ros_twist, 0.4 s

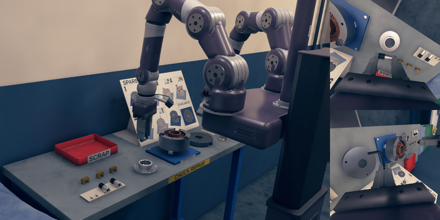R 389 -162 144, -2 71 -71, -1 71 71, 5. L 371 202 134, 0 0 -100, -31 95 0, 38. Base. Camera -486 1050 616, 64 -71 -30, -73 -68 7

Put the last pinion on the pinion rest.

right_twist: {linear: {x: 0.000, y: 0.001, z: 0.000}, angular: {x: 0.00, y: 0.00, z: 0.00}}
right_gripper: {position: 0.000}
left_twist: {linear: {x: -0.018, y: 0.100, z: 0.002}, angular: {x: 0.00, y: 0.00, z: 0.60}}
left_gripper: {position: 0.032}
cmd_vel: {linear: {x: 0.000, y: 0.000}, angular: {z: 0.000}}
